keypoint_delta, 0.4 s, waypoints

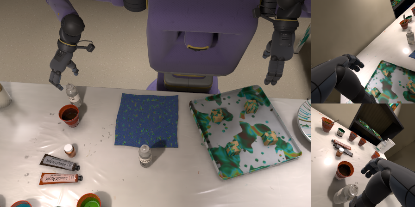R -321 785 639, -1 100 0, -62 -1 -78, 65, tips 17 0 106, 26 81 107, 7 81 107. L 340 628 558, 0 100 0, 7 0 100, 83, tips 17 11 104, 26 -92 107, 7 -92 107. Camera 949, 0 83 56, 100 0 0

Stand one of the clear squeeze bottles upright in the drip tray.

R495579499503500504497500497t500500500i500500500m500500500 L500500500500500500500500500
